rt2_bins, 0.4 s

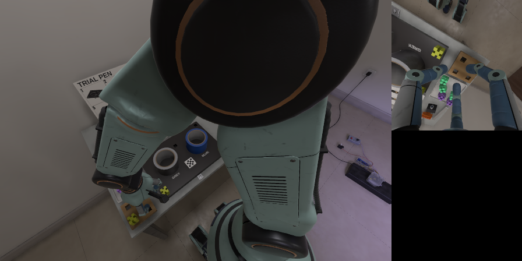R 253 199 131, 1 -2 -100, 1 100 -2, 42, tips 0 -29 146, 25 14 146, -25 15 146. Base. Camera 31 164 710, 46 -38 -80, -63 -78 0

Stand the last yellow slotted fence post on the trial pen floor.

0 127 177 103 128 128 128 180 128 128 128 128 128 128 128 128 128 128 128 128
